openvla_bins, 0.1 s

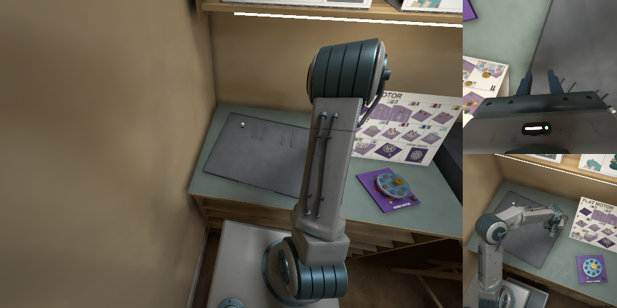R 388 -49 748, 0 60 80, -99 11 -8, 32. Base. Camera 683, 0 -60 -80

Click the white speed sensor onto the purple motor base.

111 119 135 128 110 107 75 128 128 128
